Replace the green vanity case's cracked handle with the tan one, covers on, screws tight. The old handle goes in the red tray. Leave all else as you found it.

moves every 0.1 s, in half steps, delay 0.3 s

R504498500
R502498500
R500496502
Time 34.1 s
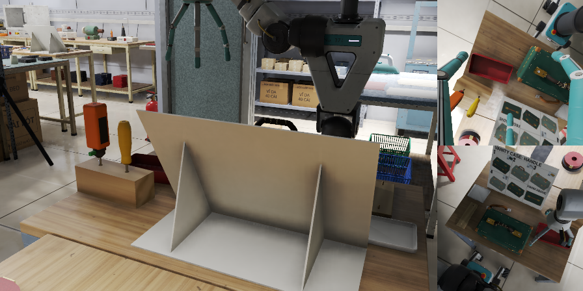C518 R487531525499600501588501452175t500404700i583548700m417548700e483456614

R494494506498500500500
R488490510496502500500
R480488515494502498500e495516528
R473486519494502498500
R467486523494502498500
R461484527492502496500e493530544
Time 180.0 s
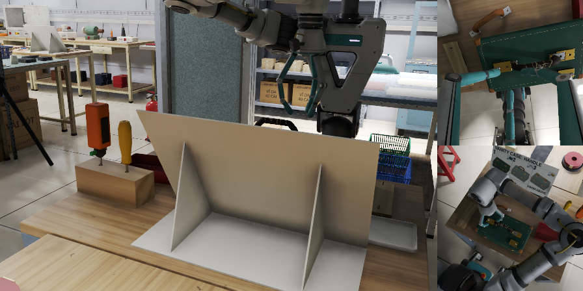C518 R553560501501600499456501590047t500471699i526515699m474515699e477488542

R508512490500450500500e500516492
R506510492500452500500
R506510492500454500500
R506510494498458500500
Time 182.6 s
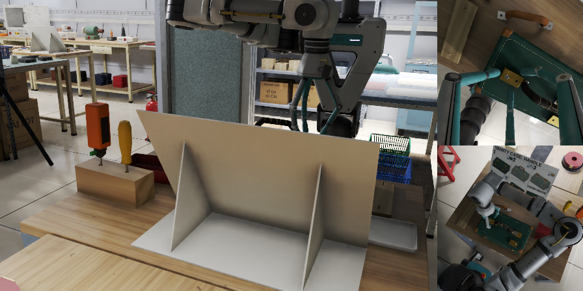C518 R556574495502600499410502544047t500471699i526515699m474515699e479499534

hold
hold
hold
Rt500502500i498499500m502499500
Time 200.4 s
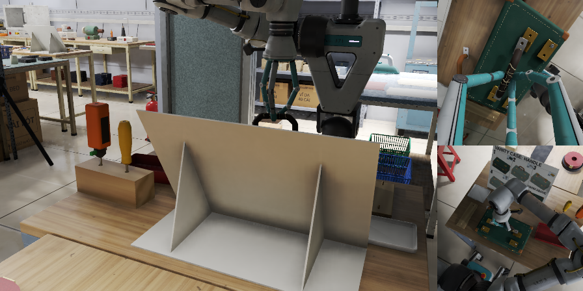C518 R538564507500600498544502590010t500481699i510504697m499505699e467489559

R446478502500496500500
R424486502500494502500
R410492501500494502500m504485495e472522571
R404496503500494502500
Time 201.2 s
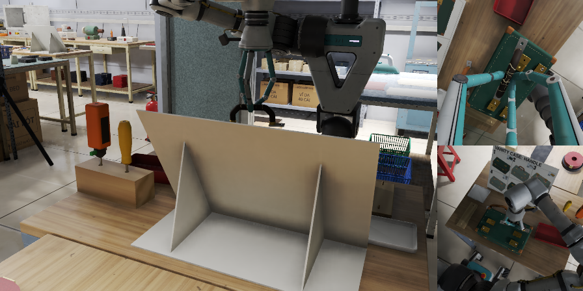C518 R520559508500600498540502591010t500481699i510504697m499505698e463491571

R402500507500494502500
R404500505500492500500
R404500503e493520550
R404500503500494502500e495514546
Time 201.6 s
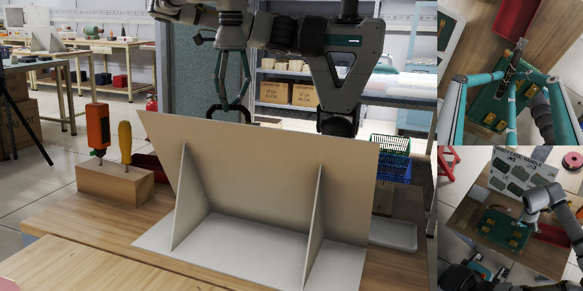C518 R504559509500600498537502593010t500481699i510504697m499505698e460496581

R404500505500494502500
R404504505500492502500
R406512507t500515495i498494498m503485496
R412524507500494502500
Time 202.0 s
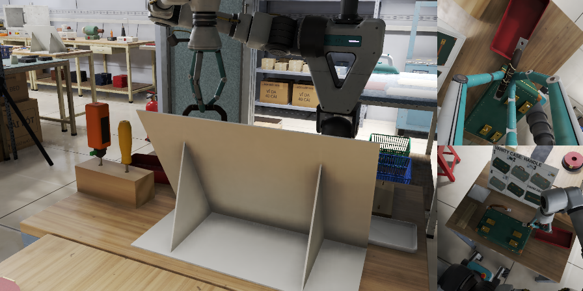C518 R489560509500600498534501594010t500481699i510504697m499505698e458499589

R418536508
R424546510500496502500
R436560510500496502500
R448572508
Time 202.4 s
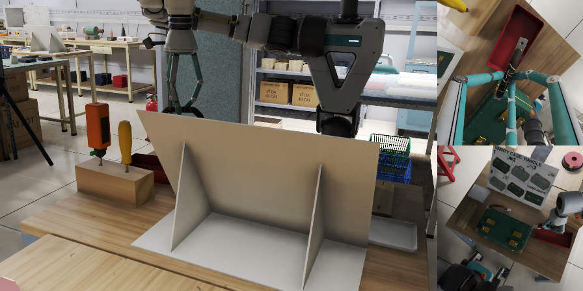C518 R474562510500600499531501595010t500481699i510504697m499505698e458502594

R468582505
R484588502e498522512
R496586502
R502578500
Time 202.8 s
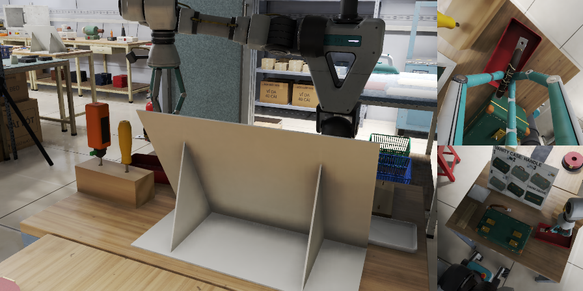C518 R462574512499600499529501596010t500481699i510504697m499505698e457508598

R504566500
R504552500
R504536500
R504524500
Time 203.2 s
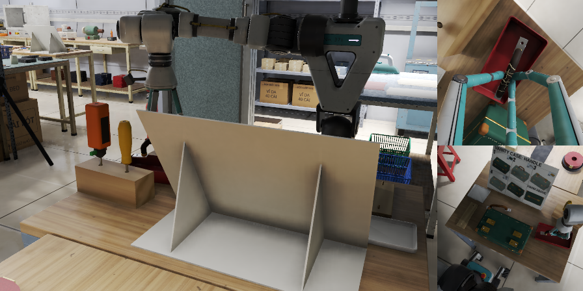C518 R462587512499600499529501596010t500481699i510504697m499505698e457510598

hold
hold
hold
hold
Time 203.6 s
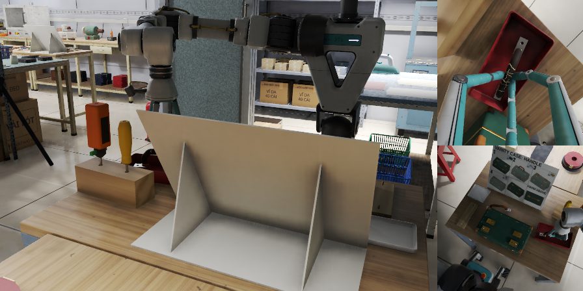C518 R462592512499600499529501596010t500481699i510504697m499505698e457512598

hold
R504500500
R504504500
R502508500
R502510500
R502510500
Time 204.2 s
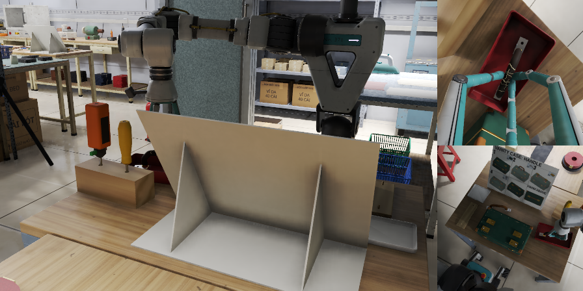C518 R462593511499600499529502596010t500481699i510504697m499505698e457512598

R502510500
R502510500
R502510500
R502508502
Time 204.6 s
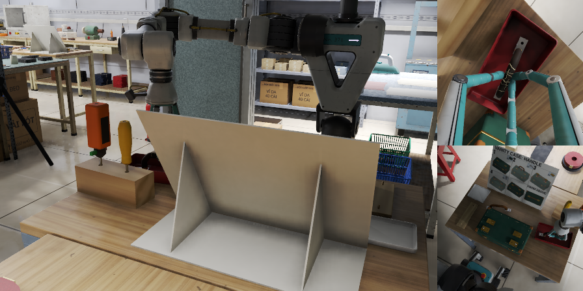C518 R462595511499600499529502596010t500481699i510504697m499505698e457513598

R502496502
hold
hold
hold
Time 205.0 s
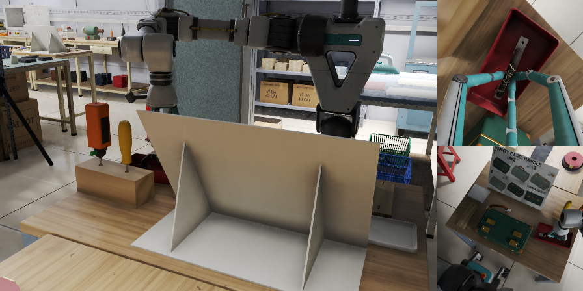C518 R462596511499600498529502596010t500482699i510504697m499504698e456513598

hold
hold
Rt500509497i499496499m502493498
Rt500502500i500499500m500499500
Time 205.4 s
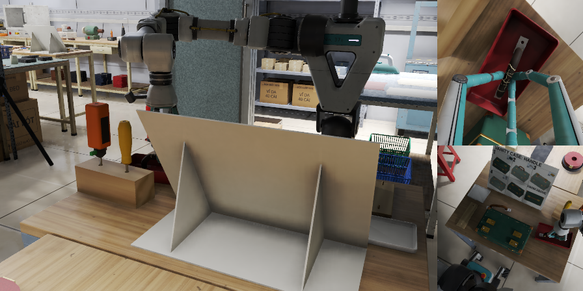C518 R462596511499600499529502596010t500481699i510504697m499504698e456513598

Rt500499500i501500500m499500500
Rt500499500i501501500m498500500
Rt500498500i502501500m497500500
Rt500498500i503501500m497501500
Rt500493500i508505501m488505500
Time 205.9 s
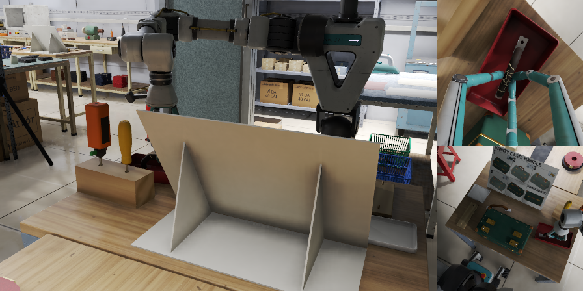C518 R462596511499600499529502596013t500479699i511505697m499506699e457513598

Rt500488500i513509502m477510501
Rt500489500i512509502m478509501
Rt500495500
Rt500501500i504502501
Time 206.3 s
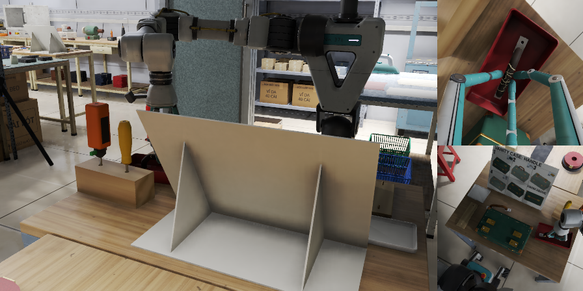C518 R462596511499600499529502596025t500474699i516508697m491509698e457513598

Ri502501500m499500500
Rt500502500
hold
hold
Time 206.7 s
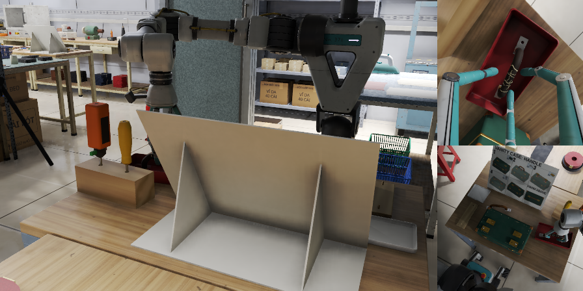C518 R462596511499600499529502596051t500467700i527515699m473516700e456513598

R502492500
R502486500
R504476500
R504464500
R506452500
R508440498
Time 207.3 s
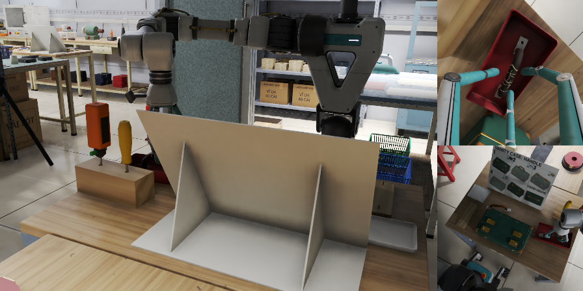C518 R462594511499600499529502596050t500468700i527516699m473516700e457513598

R518430491
R529424481
R545422467
R557424460
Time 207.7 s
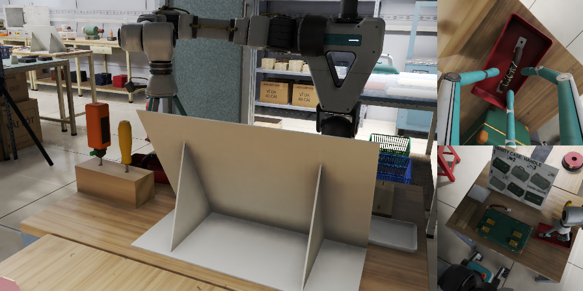C518 R462588511499600498529502596050t500468700i527516699m473516700e457512598

R567426454
R571434452e506466442
R578448450500496498500e510464438
R585464451500494498500e510474438
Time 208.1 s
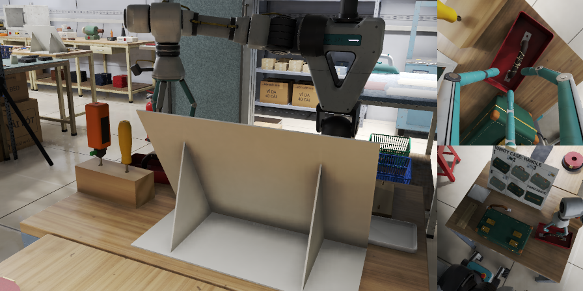C518 R468576506499600498529502596050t500468700i527516699m473516700e457508593

R593480453500494500500e512478430
R601490453500494500500e514484426
R603496451500492500500
R603496451
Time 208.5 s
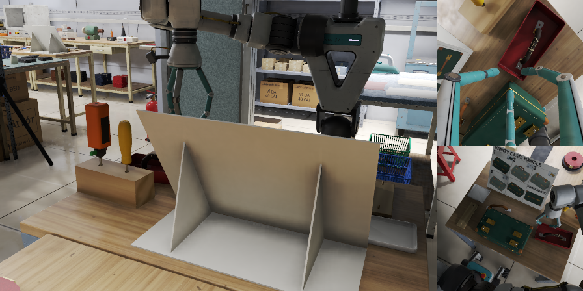C518 R480568498500600498527502596050t500468700i527516699m473516700e458502583

R601498451500492500500
R599496451500492500500
R599498451500492500500
R599498451498492498500e532488423
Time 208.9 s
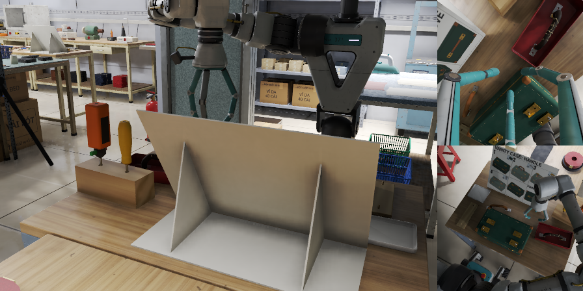C518 R498568489499600499523501597050t500468700i527516699m473516700e462499568

R601500451498492498500
R601500451498492500500
R601500453500492500500
R601500453500494500500
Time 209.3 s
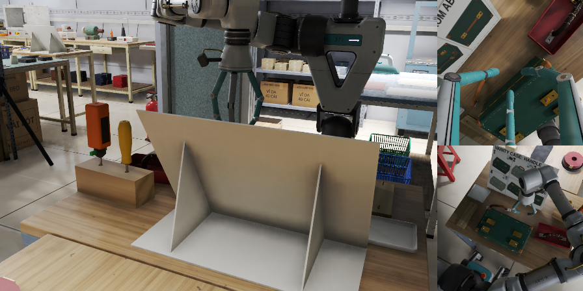C518 R513568481500600499519501598050t500468700i527516699m473516700e467497555

R599502453500494500500
R597508455498494500500
R595520459
R591534465e550508435
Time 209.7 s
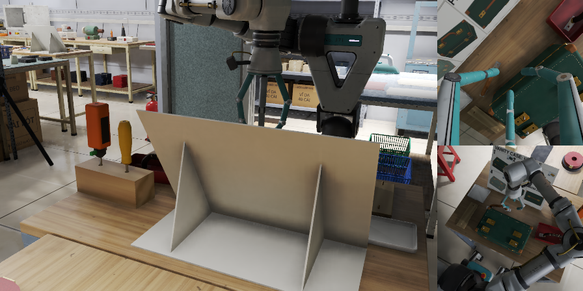C518 R528568473499600499515501599050t500468700i527516699m473516700e474495541

R583548470
R573556476
R555562484
R534564489
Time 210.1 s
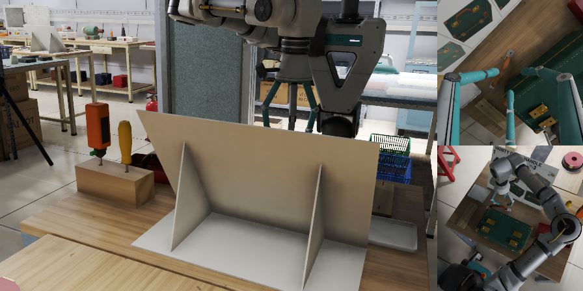C518 R542573467499600499513501599050t500468700i527516699m473516700e483496530

R516558496
R506548498
R502536502
R502524502
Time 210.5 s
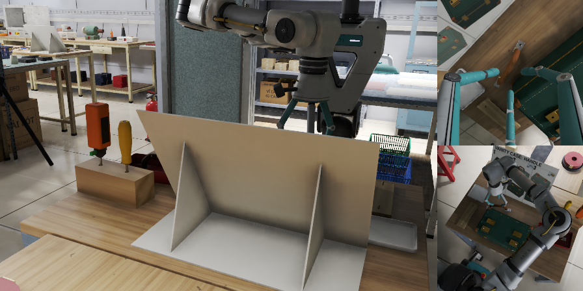C518 R549583464499600498513502599050t500468700i527516699m473516700e487501524

hold
hold
hold
hold
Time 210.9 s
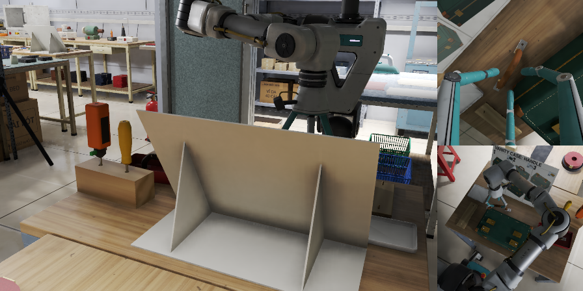C518 R549588464500600498513502599050t500468700i527516699m473516700e486503524

R504500500504500500500t500503500i498499500m502498500
R504502498506500500500m503498499
R504508496512500498500t500507499i492495499m509495498
R502512494516500498500t500511497i486492496m515492496
R502514494520500499500t500501500i499500500m500500501
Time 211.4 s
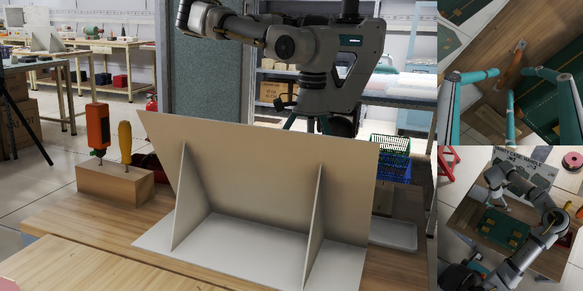C518 R549588465500600500513500599047t500471700i526515699m474515699e487504524

R504514494520500499500t500496501m494503502
R504516496516500498500i508505503
R504518498510500498500
R502518500
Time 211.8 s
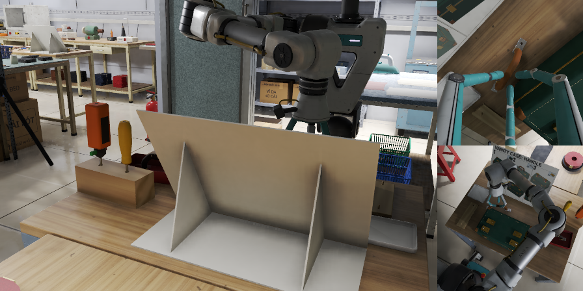C518 R549590464501600508513492599031t500477698i519511698m482511698e489506521

R502518500502500500500
R504516502
R504512502
hold
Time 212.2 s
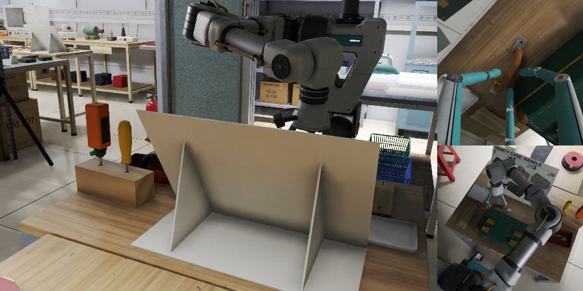C518 R549593464502599514513486598043t500472699i524514700m476514699e491509519

hold
hold
hold
Rt500505500i495497500m505497500
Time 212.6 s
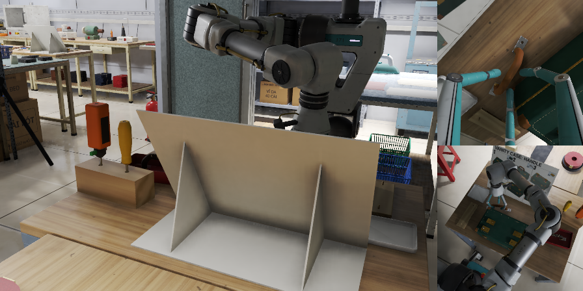C518 R549595464501599514513486598043t500472699i524514700m476514699e492510518

R502498500t500511500i490494500m510495500
Rt500512500i489494500m510494500
Rt500501499i497499499m502499499
Rt500506498i491495497m509495497
Rt500512496i485491494m516491494
Rt500517495i480488492m521488492
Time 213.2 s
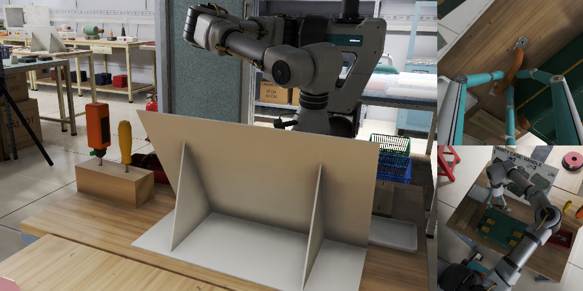C518 R549595464501599514513486598024t500482699i516509700m484509700e492510518

hold
Rt500516495i488489494
Rm511489495
hold
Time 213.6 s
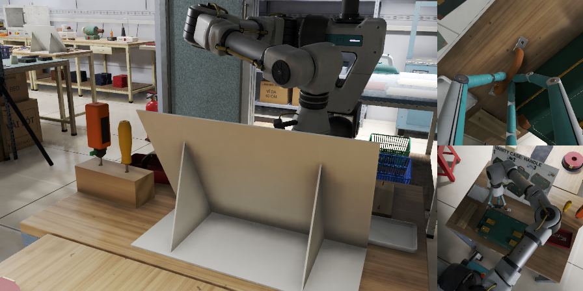C518 R549595464501599514513486598009t500485698i505507696m495507696e492510518

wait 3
R502494500
R502488500
R502482500
R504480500
R504484502
hold
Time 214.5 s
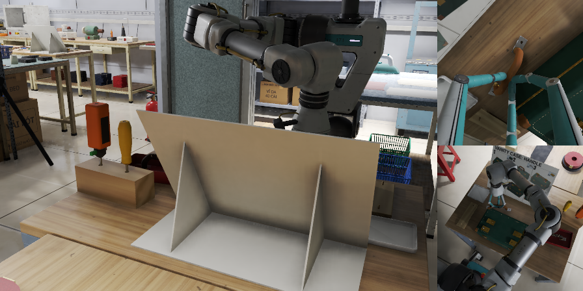C518 R549594464501599514513486598009t500485698i505507696m496507697e492510518

hold
R502496500
hold
hold
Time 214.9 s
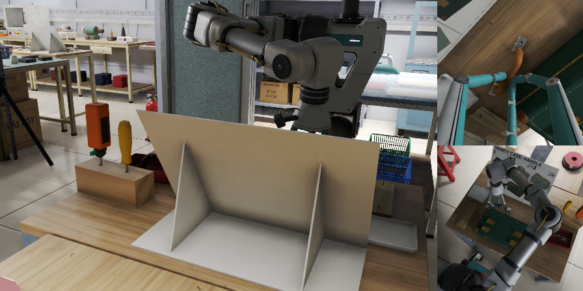C518 R549592464501599514513486598009t500485698i505507696m496507697e492509518

R502494502
R502490502
R502484502
R502476500i490488495m511488494
R502468498
R502458498
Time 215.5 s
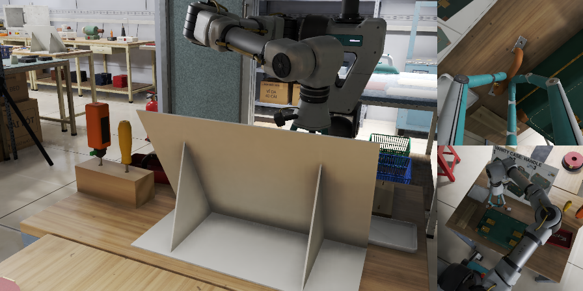C518 R549592464501599514513486598009t500485698i505507696m496507697e492508518

R500450500
R502442502
R502436502
R502432500
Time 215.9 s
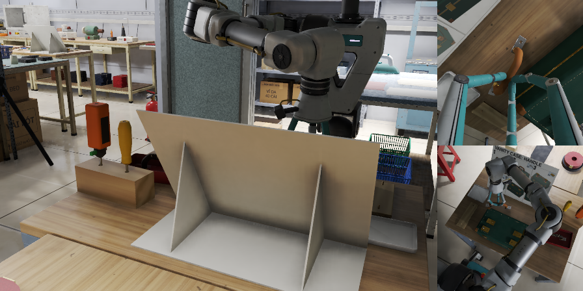C518 R549586463501599514513486598008t500485698i505507697m496507697e492505519

R500430498
R500430498e506466504
R500426500e506462506
R502426500
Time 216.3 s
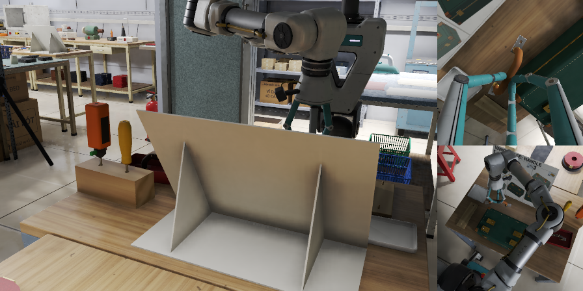C518 R549577464501599514513486598008t500485698i505507697m496507697e492502520

R504428502
R502434506
R499444520502504500500
R497456534502508500500
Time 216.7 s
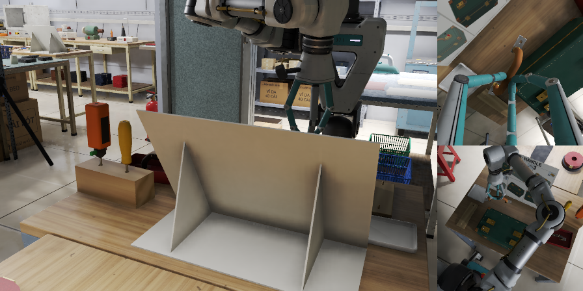C518 R548565463502599514513486598008t500485698i505507697m496507697e493495521

R495470550500512500500
R490480560500516500500
R490486568500516500500t500514496m510487494
R490490570502518500500
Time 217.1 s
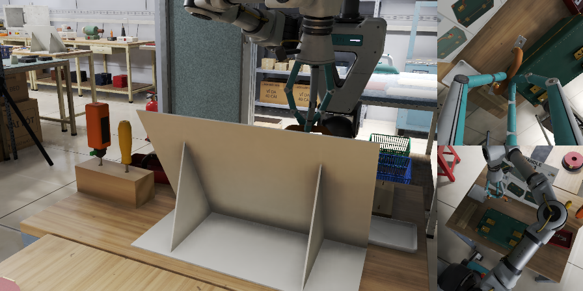C518 R548558467502599514516486598008t500485698i505507697m496507697e491491524

R488492568502516500500
R488492566502516500500
R486494566500514500500i491489495m509489495
R484496566500514500500
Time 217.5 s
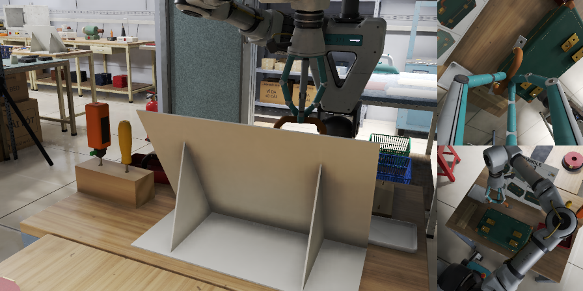C518 R546556478503599514525486596008t500484698i504506697m496506697e484490531

R482498565500514500500
R480500565502514500500e462498555
R480500565502514500500
R480502567502514500500t500514496i492490495m508489495
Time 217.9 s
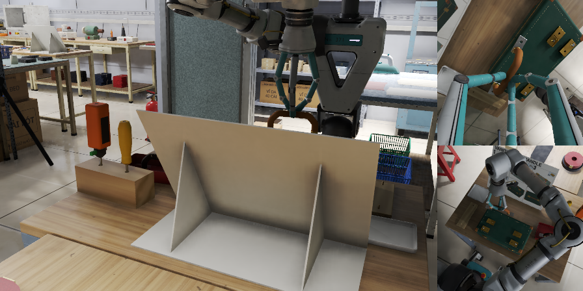C518 R544556487504599513532486594008t500484698i504506697m496507697e480490537

R482502565500514500500
R482504562500512500500
R486508554
R489512544502506502500
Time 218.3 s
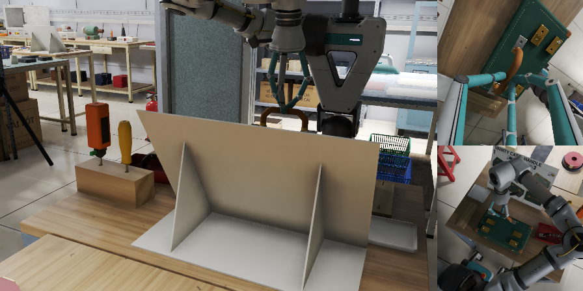C518 R541556497505599513539486591008t500484699i504506697m496506697e474489545

R493518530
R497520522i493490496
R500516514
R502510510500500500500
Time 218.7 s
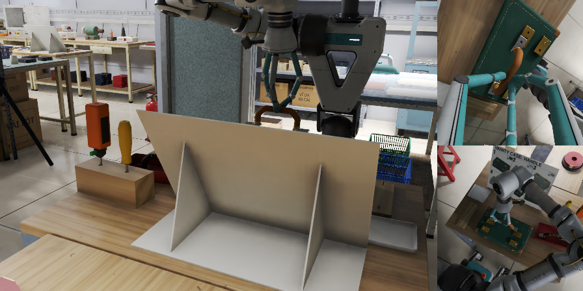C518 R538558506506599513543486589008t500484699i504506697m495506697e469491554

R502504504
hold
hold
hold
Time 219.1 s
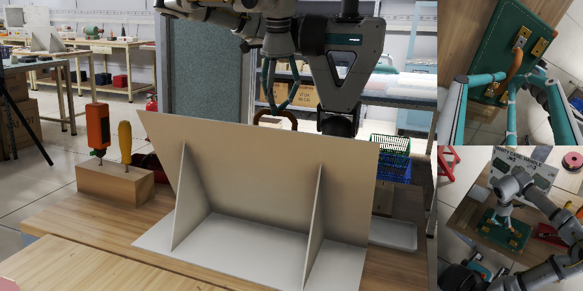C518 R538561507506599513544486589008t500484699i505506697m496506697e468492555

R504500500t500513496i494490496m507489495
R504502500502500498500
R504504500504500498500
R504506500506502498500
R504508500t500514495i493489495
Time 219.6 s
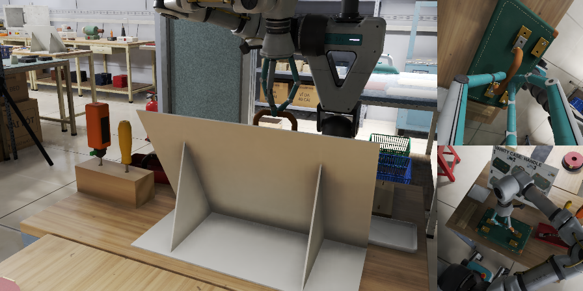C518 R538561507506599513544486589008t500484699i505506697m496506697e468492555

R506508500504502498500
R506506502
R504504502t500515495i492489495m508488495
Rt500516495i491488494m509488494
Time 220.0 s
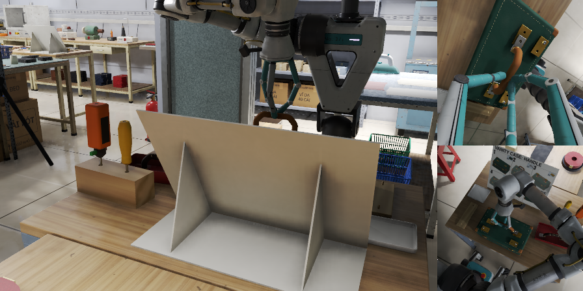C518 R538562507507599516544483588008t500484699i505506697m496506697e468493554

hold
hold
hold
R504498502
